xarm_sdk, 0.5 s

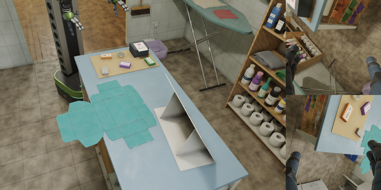R 378 -230 174, 59 0 -81, 81 0 59, 126, tips 0 -75 146, 12 74 147, -12 74 147. L 381 230 175, 59 0 -80, -80 0 -59, 126, tips 0 75 145, 12 -74 147, -12 -74 147. Base. Camera 1696 -1123 1025, -44 58 -69, 76 64 6
right.set_servo_cartesian([377.7, -230.2, 174.0, 143.7, -0.1, 90.2])
right.set_gripper_position(850)
right.move_thumb(0.0, -74.9, 145.6)
right.move_index(11.5, 73.7, 146.7)
right.move_middle(-11.5, 73.7, 146.7)
left.set_servo_cartesian([381.4, 229.6, 174.6, -143.5, 0.1, -90.1])
left.set_gripper_position(850)
left.move_thumb(0.0, 75.2, 145.4)
left.move_index(11.5, -74.1, 146.5)
left.move_middle(-11.5, -74.1, 146.5)
base.move(0.0, 0.0, 0.0)

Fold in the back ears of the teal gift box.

right.set_servo_cartesian([378.0, -230.8, 173.8, 143.7, -0.1, 90.2])
right.move_index(11.5, 73.6, 146.8)
right.move_middle(-11.5, 73.6, 146.8)
left.set_servo_cartesian([381.7, 228.9, 174.6, -143.6, 0.2, -90.1])
base.move(-34.5, -146.9, 7.6)
